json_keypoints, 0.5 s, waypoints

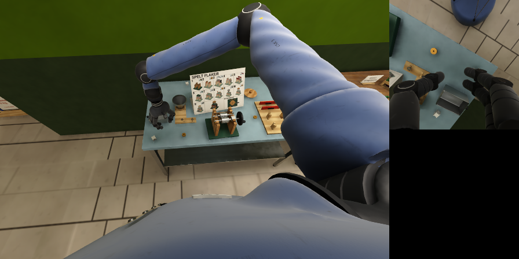R 675 59 167, 1 -4 -100, -32 95 -4, 42, tips 0 -33 177, 15 31 178, -15 31 178. Base. Camera 127 -18 897, 53 -11 -84, -20 -98 0
{"arm": {"points": [674.2, 63.9, 286.5, 685.2, 30.0, 167.9, 665.5, 88.3, 165.4], "thumb": [0.0, -33.1, 177.1], "index": [15.2, 31.3, 178.2], "middle": [-15.2, 30.7, 178.4]}, "base": [0.0, 0.0, 0.000]}

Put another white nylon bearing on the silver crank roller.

{"arm": {"points": [678.0, 154.0, 246.9, 692.2, 121.4, 128.2, 668.3, 177.9, 125.7], "thumb": [0.0, -33.2, 177.1], "index": [15.2, 30.5, 178.1], "middle": [-15.2, 30.9, 178.4]}}
